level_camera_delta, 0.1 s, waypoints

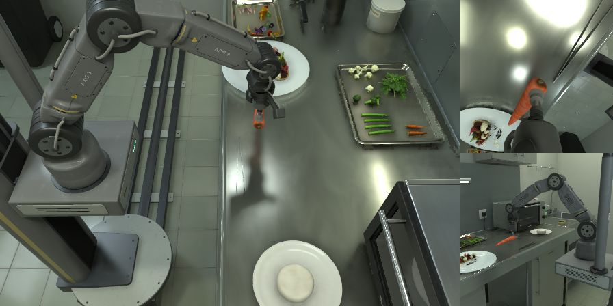R 74 752 698, 0 100 0, -77 0 -64, 0. Base. Camera 1745, -1 79 61, 100 1 0

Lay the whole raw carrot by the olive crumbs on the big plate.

R499489524500501500500 B500500500
